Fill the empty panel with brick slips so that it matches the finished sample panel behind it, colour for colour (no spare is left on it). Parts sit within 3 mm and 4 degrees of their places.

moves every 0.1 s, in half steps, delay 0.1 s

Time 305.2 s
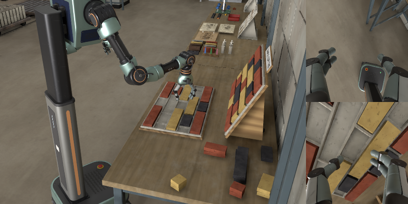C528 R549714656501600500593499536065t500459645i512540646m488540646e483662614 L435697779524591533570507429102t500560646i512441647m488441647e356669722

R508496430500464500500
R508498430500464500500
R509498428500462500500
R508498430500464500500
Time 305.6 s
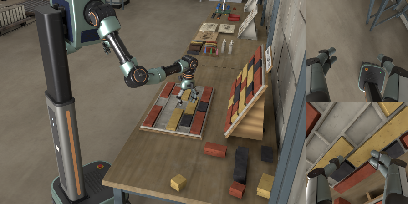C528 R551714640501600501580499559065t500459645i512540646m488540646e484657600 L435697779524591533570507429102t500560646i512441647m488441647e356669722

R507500431500466500500
R506500429500466500500
R508498430500466500500
R506498429500466500500
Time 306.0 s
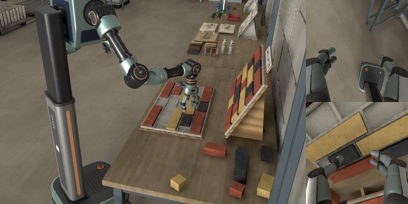C528 R553714626501600501563499578065t500459645i512540646m488540646e485650587 L435697779524591533570507429102t500560646i512441647m488441647e356669722

R505498430500466500500
R503496441500468500500
R503496453500470500500
R501498463500472500500
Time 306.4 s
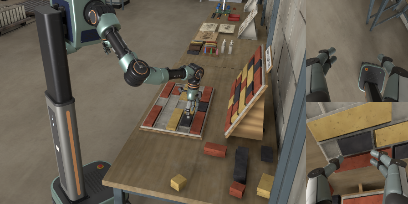C528 R555714612501600501542499591065t500459645i512540646m488540646e486642577 L435697779524591533570507429102t500560646i512441647m488441647e356669722

R502498473500476500500
R499498486500484500500
R499498495
hold
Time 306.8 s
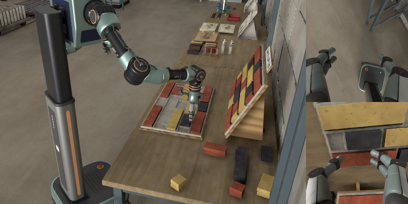C528 R555714607500600502529499596065t500459645i512540646m488540646e487638574 L435697779524591533570507429102t500560646i512441647m488441647e356669722

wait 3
R496496502
hold
R496498502
hold
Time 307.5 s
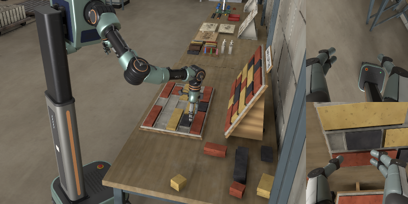C528 R555714607500600501529499596065t500459645i512540646m488540646e486638574 L435697779524591533570507429102t500560646i512441647m488441647e356669722

hold
hold
B498497500
B494486499
B488472497
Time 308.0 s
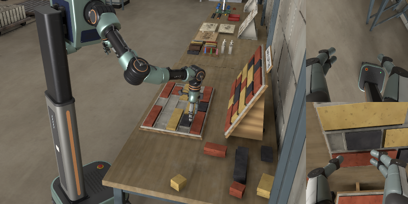C528 R555714607500600501529499596065t500459645i512540646m488540646e486638574 L435697779524591533570507429102t500560646i512441647m488441647e356669722

B483459496
B479450495
B477447495
B478449495
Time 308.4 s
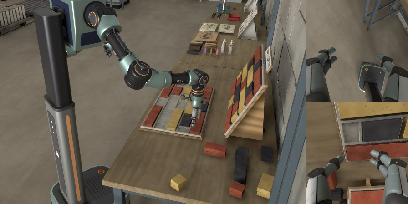C528 R558714590500600501530499595065t500459645i512540646m488540646e489638556 L439697763525591533569507428102t500560646i512441647m488441647e361669705

B481456496
B487469497
B493484499
hold
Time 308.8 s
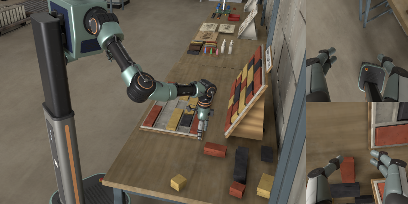C528 R562715567500600502531498595065t500459645i512540646m488540646e492638536 L445696740525591533568508428102t500560646i512441647m488441647e365669687

hold
R498496503498500499500
hold
hold
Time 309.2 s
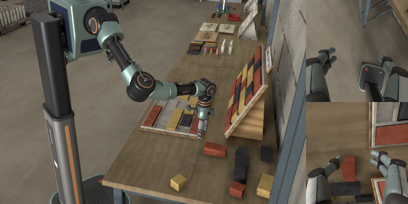C528 R562714568501600501531499595065t500459645i512540646m488540646e492638535 L445697742525591532568507427102t500560646i512441647m488441647e365669686

hold
hold
hold
hold
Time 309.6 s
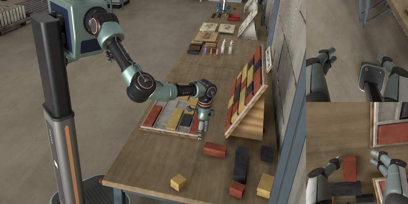C528 R562715566501600501531499595065t500459645i512540646m488540646e492638534 L445697740525591533568508427102t500560646i512441647m488441647e366669685

hold
R511496486
R529494468
R549494450
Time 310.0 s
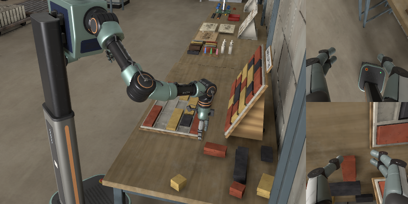C528 R563714566501600501531499595065t500459645i512540646m488540646e493638535 L445697741525591533568507427102t500560646i512441647m488441647e366669685

R562494442
R555496449
R539498463
R520498479498502499500
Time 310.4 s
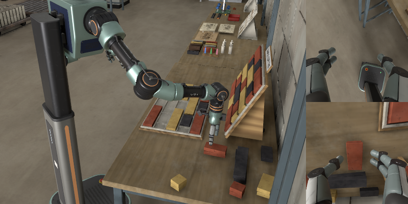C528 R575714555500600502531498595065t500459645i512540646m488540646e499638540 L445697741525591533568507427102t500560646i512441647m488441647e366669685

hold
hold
hold
R497506501500502500500
